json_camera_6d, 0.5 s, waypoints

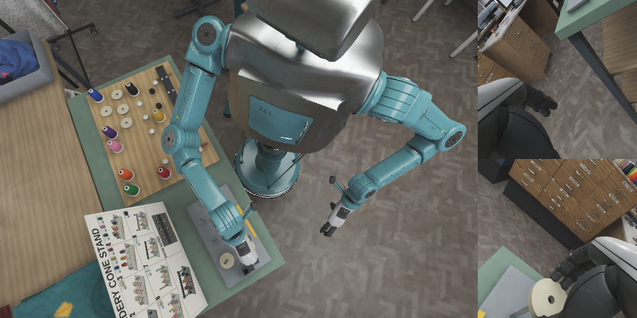R 28 293 735, 3 30 95, 41 87 -28, 47, tips 15 15 125, 22 77 126, 4 78 125. L 358 236 904, 3 31 95, 41 -87 27, 96, tips 15 12 123, 21 -106 124, 4 -106 125. Base. Camera 928, -3 -31 -95
{"right": {"position": [0.028, 0.293, 0.735], "rotation": [0.910, -0.403, 0.099, 0.414, 0.865, -0.283], "gripper": 0.047, "thumb": [0.015, 0.015, 0.125], "index": [0.022, 0.077, 0.126], "middle": [0.004, 0.078, 0.125]}, "left": {"position": [0.358, 0.236, 0.904], "rotation": [-0.912, -0.382, 0.150, 0.410, -0.872, 0.268], "gripper": 0.096, "thumb": [0.015, 0.012, 0.123], "index": [0.021, -0.106, 0.124], "middle": [0.004, -0.106, 0.125]}, "base": [0.000, 0.000, 0.000]}

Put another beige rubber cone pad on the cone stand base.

{"right": {"position": [0.032, 0.310, 0.781], "rotation": [0.910, -0.402, 0.099, 0.413, 0.863, -0.291], "gripper": 0.032, "thumb": [0.016, 0.027, 0.123], "index": [0.021, 0.068, 0.125], "middle": [0.004, 0.075, 0.124]}, "left": {"position": [0.357, 0.236, 0.904], "rotation": [-0.912, -0.383, 0.150, 0.410, -0.872, 0.268], "gripper": 0.096, "thumb": [0.015, 0.012, 0.123], "index": [0.021, -0.106, 0.124], "middle": [0.004, -0.106, 0.125]}, "base": [0.000, 0.000, 0.000]}
